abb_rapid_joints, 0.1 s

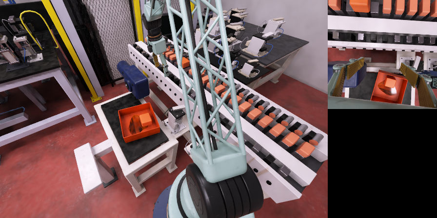R joints 20 41 95 -14 43 -94, 794 -333 1002, -3 -16 -99, -99 11 1, 139. Torso joints 155. Base. Camera 44 166 1582, 54 -38 -75, -57 -82 0
MoveAbsJ [19.8,41.2,94.7,-13.6,43.2,-93.6], vmax, fine, tool0;
g_MoveTo 139.5;
Set_torso [155.0];
Set_base [0.0,0.0,0.0];

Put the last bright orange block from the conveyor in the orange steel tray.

MoveAbsJ [22.3,43.4,89.7,-14.1,44.6,-97.6], vmax, fine, tool0;
Set_base [-0.1,0.0,0.0];
